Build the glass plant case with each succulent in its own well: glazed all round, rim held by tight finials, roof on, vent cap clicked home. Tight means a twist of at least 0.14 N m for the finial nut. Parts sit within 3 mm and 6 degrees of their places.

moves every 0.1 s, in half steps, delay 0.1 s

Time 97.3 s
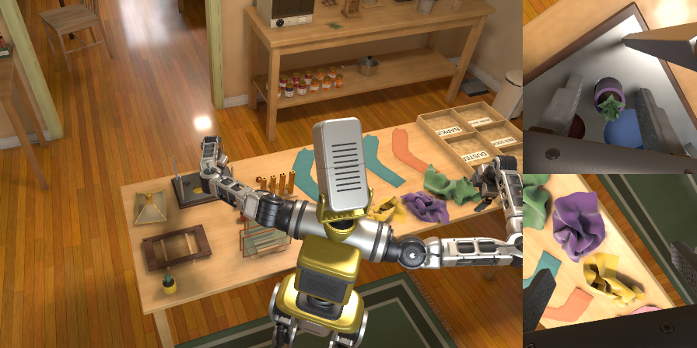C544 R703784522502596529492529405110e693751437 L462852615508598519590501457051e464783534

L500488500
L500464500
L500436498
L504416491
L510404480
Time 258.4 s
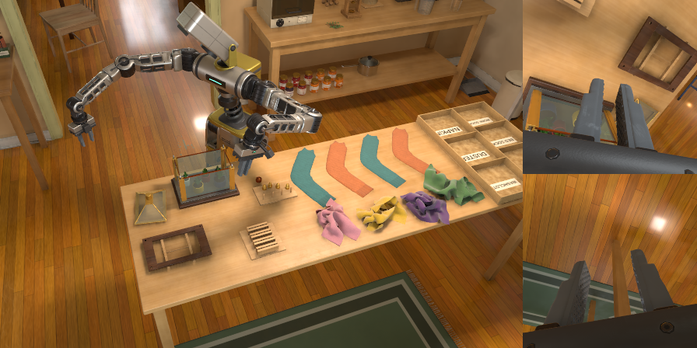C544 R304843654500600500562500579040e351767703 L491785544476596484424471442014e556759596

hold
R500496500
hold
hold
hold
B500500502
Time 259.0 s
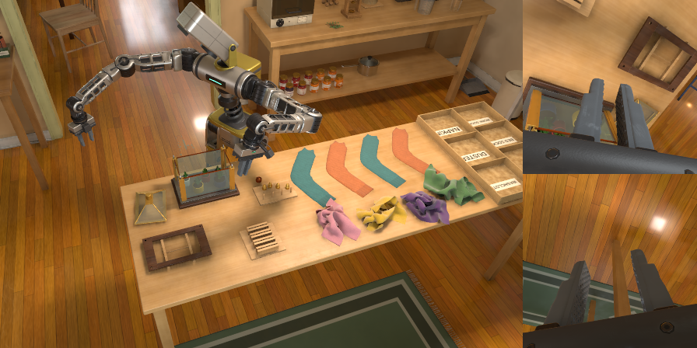C544 R304842653500600500562500579040e351766703 L491785544476596483424471442014e556759596

B500500508
B500500517
B500500528
R502500497500498500500 L503500499 B500500538
B500500546
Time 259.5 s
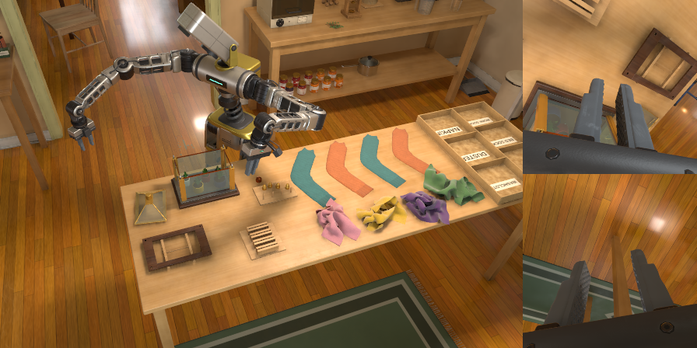C544 R307842643500600500557500582040e351767698 L500785546477596482428471438014e561759600

B500500554
L502500501500498500500 B500500561
R501500498 B500500568
B500500573
B500500578
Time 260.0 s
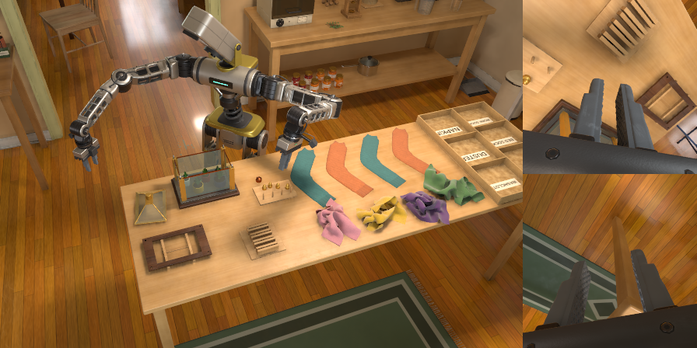C544 R323842607500600501536499593040e354767672 L534785555482596477444471423014e580759620

B500500580
B500500582
R500498500 B500500582
B500500582
B500500580
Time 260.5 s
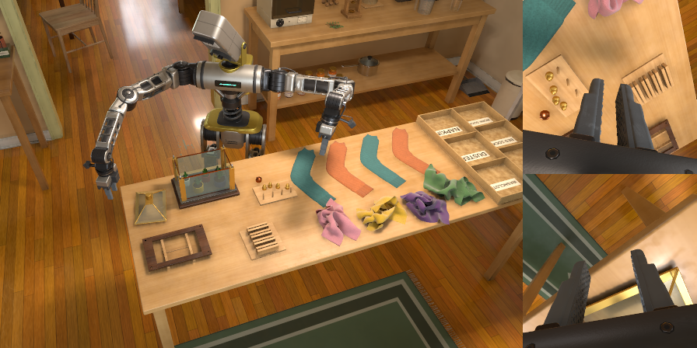C544 R357842566500600501507499600040e367767637 L573785579489596473469471409014e598759654

B500500577
B500500572
L500500500 B500500566
B500500559
B500500552
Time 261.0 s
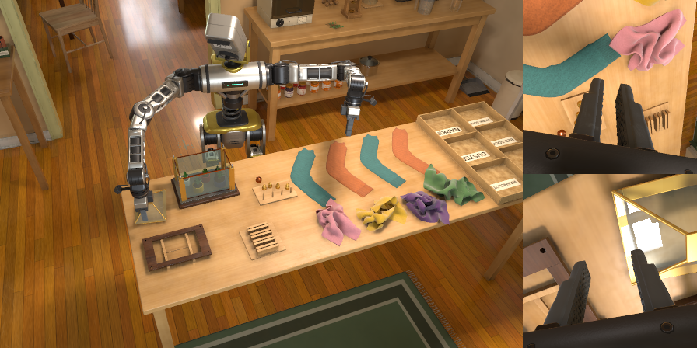C544 R397842540500600501480499598040e388767610 L602785610497596471494471405014e606759690

R498500500 B500500544
B500500535
L498500498 B500500526
R498502500 B500500516
R496502500 L498500496
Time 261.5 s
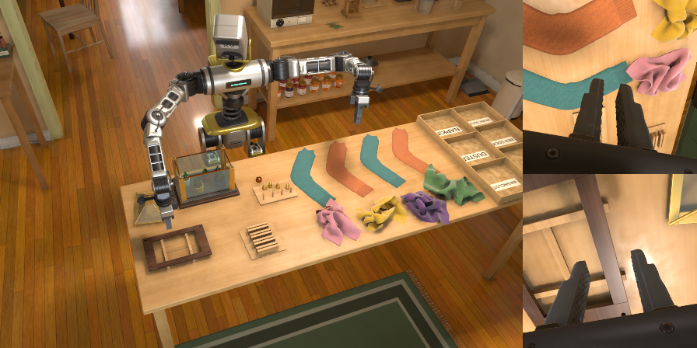C544 R419842531500600500467499594040e402767598 L613785628501596471507471405014e606759709

hold
hold
hold
hold
R504516500
R508534497
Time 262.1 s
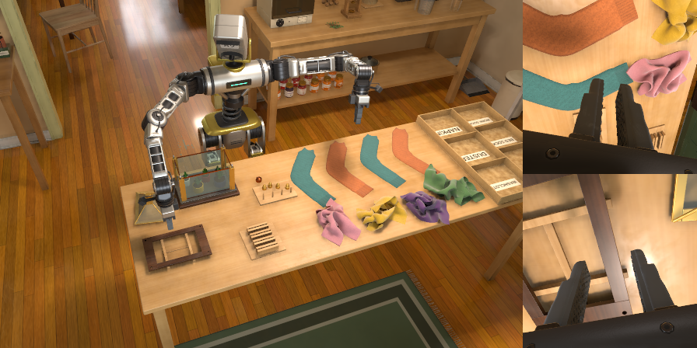C544 R419842531500600500467500594040e403767598 L613785628501596471508471405014e605759710

R510540497500498500500
R508534497
R504520498
hold
hold
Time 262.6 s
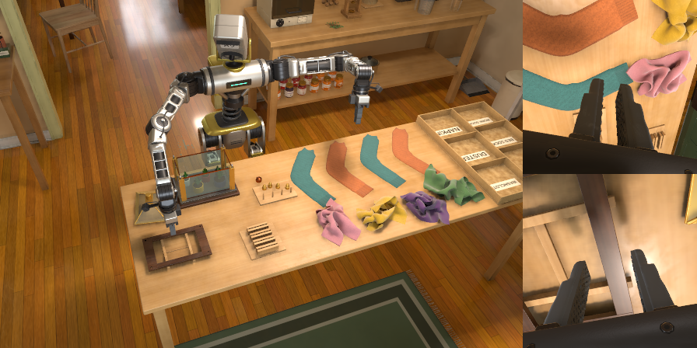C544 R421850530500600500466499594040e407772597 L613785628501596471508471405014e605759710

hold
R500522500
R502544502
R502550502
R500538500
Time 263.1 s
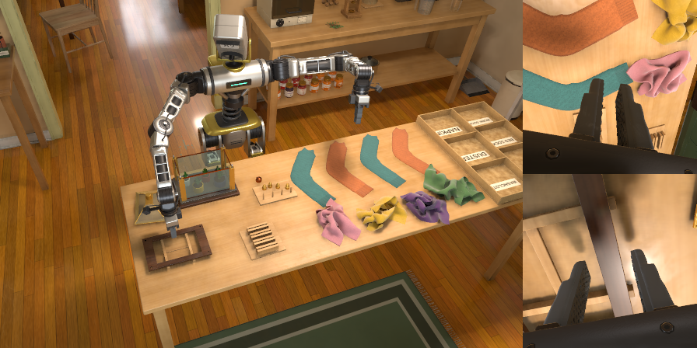C544 R421856530500600501466499594040e408775596 L613785628501596471508471405014e605759710

R500520500
hold
R500500498
hold
hold
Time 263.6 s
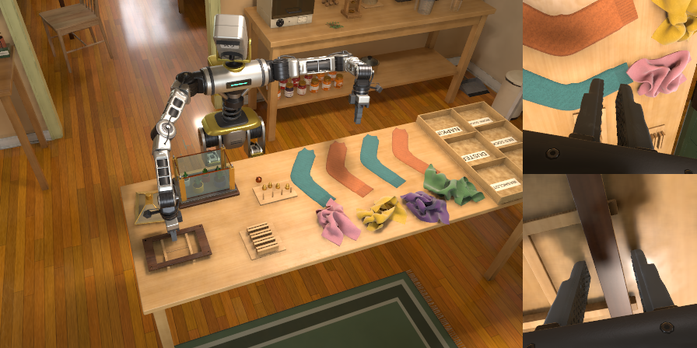C544 R421860530500600500466500594040e411779596 L613785628501596471508471405014e605759710

R500500500500500500460
hold
hold
hold
R500496502
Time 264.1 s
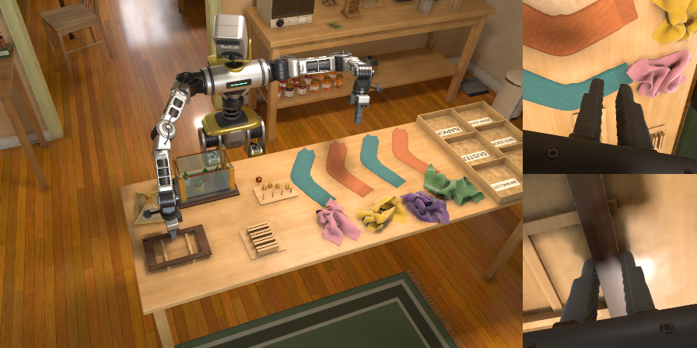C544 R421860530500600500466500594021e411779596 L613785628501596471508471405014e605759710

R502474506
R507448514
R516424529500498500500
R525410546500496500500
R530400556
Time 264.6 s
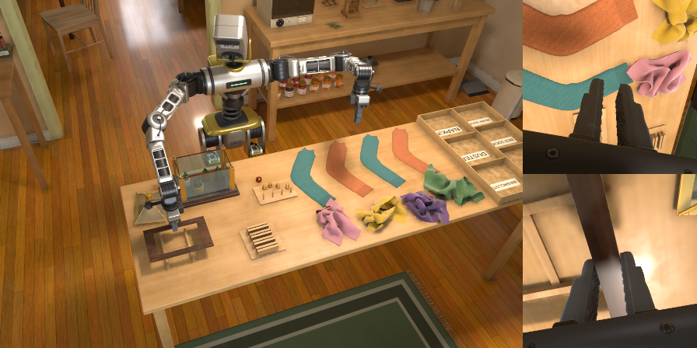C544 R424848535499600500465500594021e403770598 L613785628501596471508471405014e605759710

R530398560502498500500
R533402564502496500500
R537410570
R544424581500496500500
R549440593500494500500
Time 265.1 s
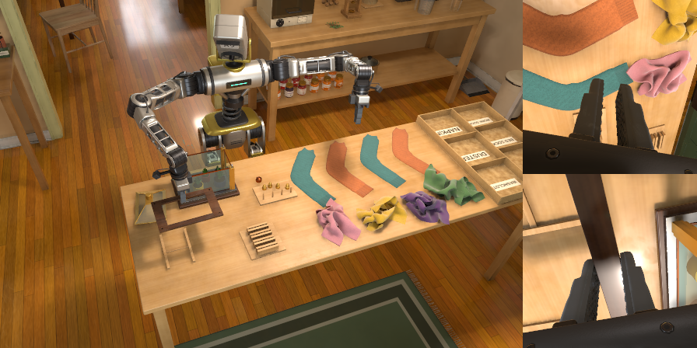C544 R432823552499600500463500593021e389753606 L613785628501596471508471405014e605759710

R553456601502494500500
R555470602502494500500
R557476604502494500500
R558478606502494500500
R556480606502494500500
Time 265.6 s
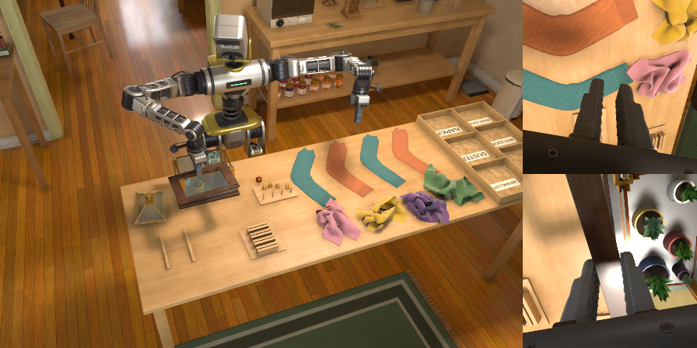C544 R446813578499600500457500590021e383748611 L613785628501596471508471405014e605759710

R553482601502494500500
R544486583
R534488562502498498500
R518494533
R507498512500498500500e506490500
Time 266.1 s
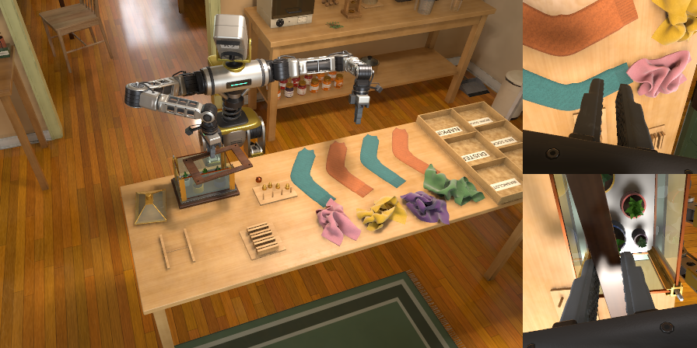C544 R458809600500600500454500589021e387744610 L613785628501596471508471405014e605759710

hold
R502498500500500500500
hold
B499500499
B494500490
R500500500 B483500474
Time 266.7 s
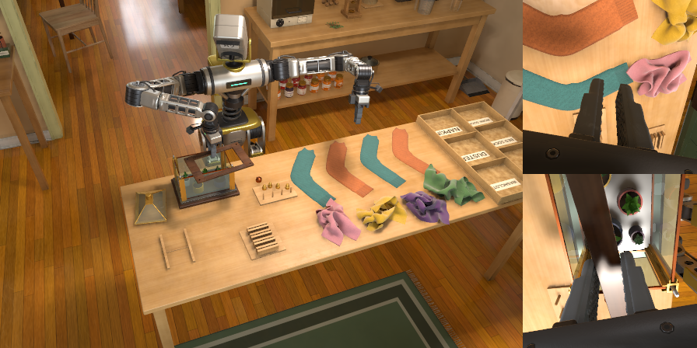C544 R458809600499600501454499589021e388742610 L613785628501596471508471405014e605759710

R496500502 L496498500 B473501459
B469501454
B474501462
B486500480
hold
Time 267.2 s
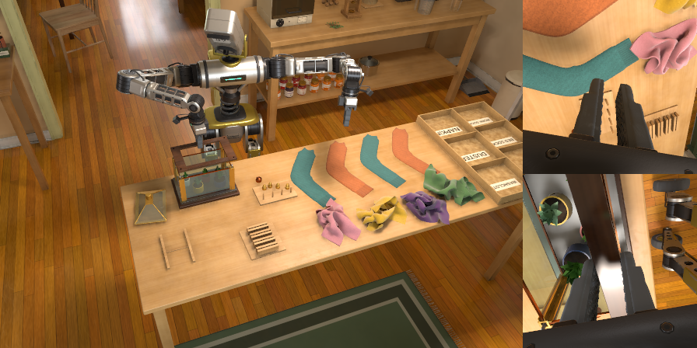C544 R441809616500600500466500594021e373743634 L598784623497596471495471404014e602759705

R505500495 L505504497
hold
hold
hold
hold
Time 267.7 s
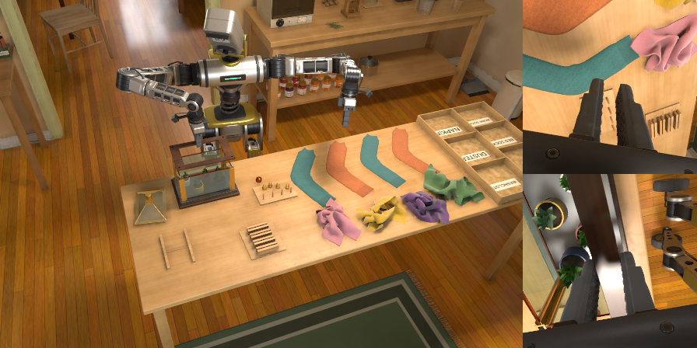C544 R441809616499600501466499594021e373742635 L598785622497596471495471404014e602759705

R500516498
R500532498
R500538498
R502534498
R502520498
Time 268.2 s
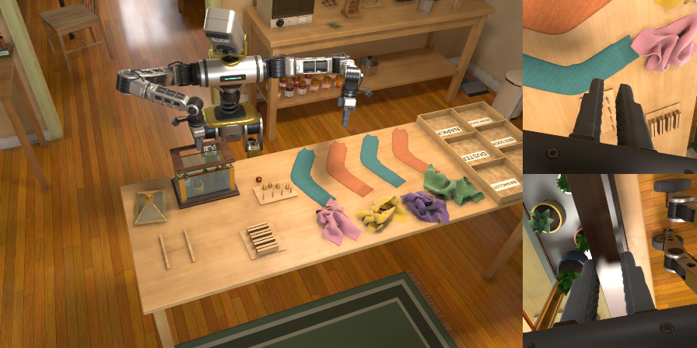C544 R441815616499600501466499594021e373745634 L598785622497596471495471404014e602759705

R500506500
R500500500
hold
hold
R500504500
R500508500
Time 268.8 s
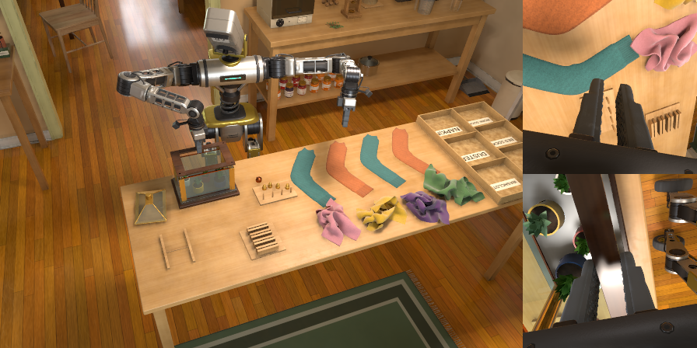C544 R441817616499600501466499594021e374746633 L598785622497596471495471404014e602759705

R500512500
R500512500
R498512500
R500510498
R500510500
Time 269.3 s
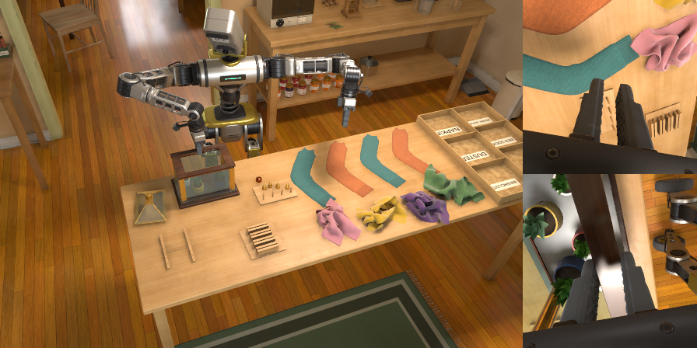C544 R441820616499600501466499594021e374747632 L598785622497596471495471404014e602759705

R500512500
R500512500
R500508500
R500504500
hold
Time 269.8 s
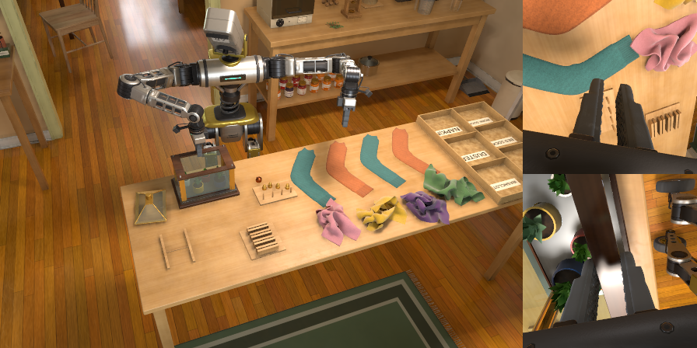C544 R441823616499600500466500594021e374748632 L598785622497596471495471405014e602759705

hold
R500500500
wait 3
R500500500500500500515
R500500500500500500512
hold
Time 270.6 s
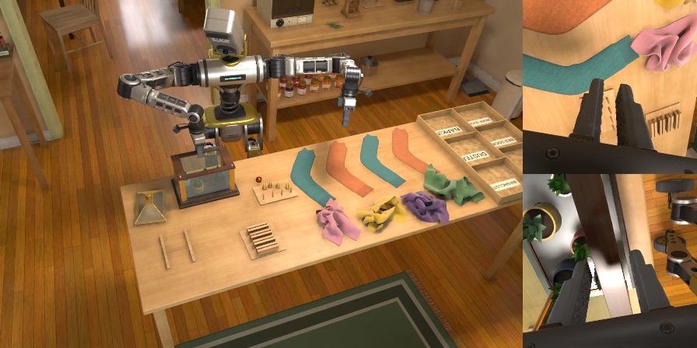C544 R441823616499600500466499594034e374748632 L598785622497596471495471404014e602759705

hold
R500494500
R500474500
R512454498
R541450491500496500500
R573460487500492500500
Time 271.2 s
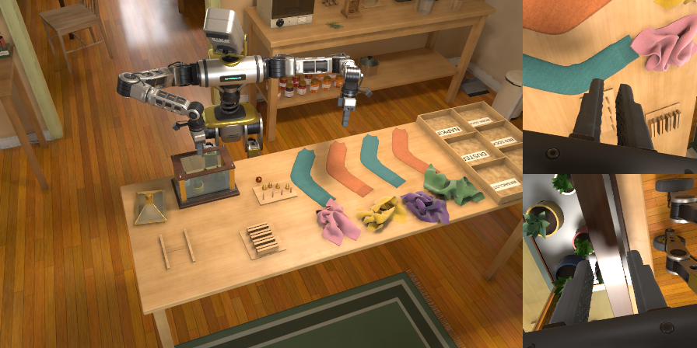C544 R442818615500600500466500594033e374746632 L598785622497596471495471404014e602759705

R597476484500490500500e591472454
R608490481500490500500e605478453
R612496480500490500500e610490458
R612498480500490500500e609502465
R612500480500488498500e607506473
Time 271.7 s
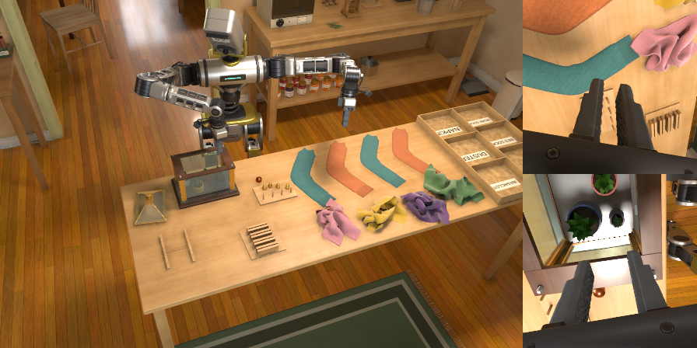C544 R467812611499600500459499591033e398740622 L598785622497596471495471404014e602759705

R612506480500488498500e608510481
R610522481500490498500e608520488
R604538480500490498500
R592560481500490498500
R580578483498492498500
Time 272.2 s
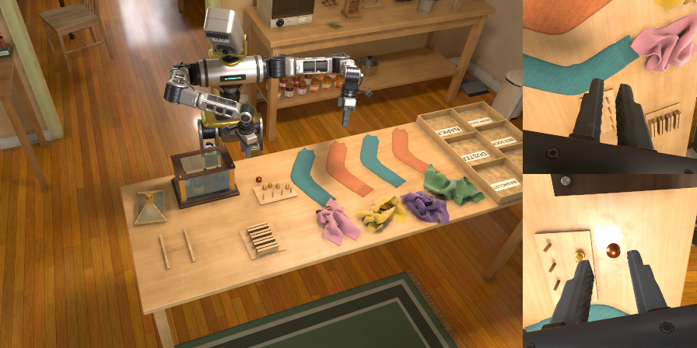C544 R496816606499600501450499587033e427745617 L598785622497596471495471404014e602759705

R568590486498494500500
R563594487498494500500
R559596488498494498500
R553588489498494498500
R541570489
